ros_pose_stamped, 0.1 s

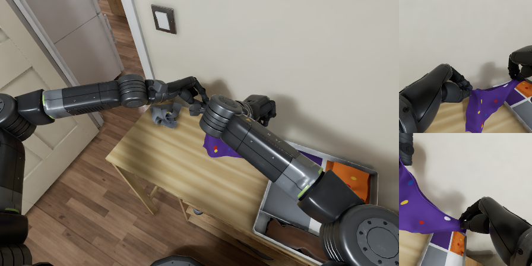R 593 -73 1115, 22 -38 -90, 97 -2 24, 0, tips 14 42 126, 24 53 126, 4 52 128, -11 43 56, -22 41 51. L 594 106 1115, 17 -65 -74, -97 1 -24, 0, tips 15 -41 125, 24 -51 126, 7 -47 124, -10 -43 56, -22 -41 51. Base. Camera 182 -123 1613, 50 31 -81, 47 -88 -5
right_pose: {position: {x: 0.5927, y: -0.0726, z: 1.1151}, orientation: {x: 0.711, y: 0.665, z: -0.053, w: 0.221}}
right_gripper: {position: 0.0000}
right_thumb: {thumb_x: 0.0138, thumb_y: 0.0417, thumb_z: 0.1258}
right_index: {index_x: 0.0236, index_y: 0.0527, index_z: 0.1259}
right_middle: {middle_x: 0.0037, middle_y: 0.0517, middle_z: 0.1279}
right_ring: {ring_x: -0.0105, ring_y: 0.0430, ring_z: 0.0558}
right_little: {little_x: -0.0219, little_y: 0.0415, little_z: 0.0507}
left_pose: {position: {x: 0.5937, y: 0.1055, z: 1.1149}, orientation: {x: 0.624, y: -0.693, z: 0.321, w: 0.164}}
left_gripper: {position: 0.0000}
left_thumb: {thumb_x: 0.0151, thumb_y: -0.0406, thumb_z: 0.1252}
left_index: {index_x: 0.0240, index_y: -0.0506, index_z: 0.1258}
left_middle: {middle_x: 0.0070, middle_y: -0.0466, middle_z: 0.1245}
left_ring: {ring_x: -0.0099, ring_y: -0.0429, ring_z: 0.0558}
left_little: {little_x: -0.0217, little_y: -0.0414, little_z: 0.0508}
base: {forward: 0.0000, left: 0.0000, turn_left: 0.000}

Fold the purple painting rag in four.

right_pose: {position: {x: 0.6198, y: -0.0725, z: 1.1106}, orientation: {x: 0.712, y: 0.667, z: -0.035, w: 0.218}}
right_thumb: {thumb_x: 0.0168, thumb_y: 0.0627, thumb_z: 0.1187}
right_index: {index_x: 0.0215, index_y: 0.0440, index_z: 0.1226}
right_middle: {middle_x: 0.0048, middle_y: 0.0395, middle_z: 0.1217}
right_ring: {ring_x: -0.0107, ring_y: 0.0433, ring_z: 0.0556}
right_little: {little_x: -0.0214, little_y: 0.0415, little_z: 0.0507}
left_pose: {position: {x: 0.6216, y: 0.1061, z: 1.1112}, orientation: {x: 0.626, y: -0.697, z: 0.320, w: 0.144}}
left_thumb: {thumb_x: 0.0162, thumb_y: -0.0582, thumb_z: 0.1187}
left_index: {index_x: 0.0210, index_y: -0.0408, index_z: 0.1220}
left_middle: {middle_x: 0.0057, middle_y: -0.0410, middle_z: 0.1213}
left_ring: {ring_x: -0.0103, ring_y: -0.0425, ring_z: 0.0558}
left_little: {little_x: -0.0212, little_y: -0.0412, little_z: 0.0509}
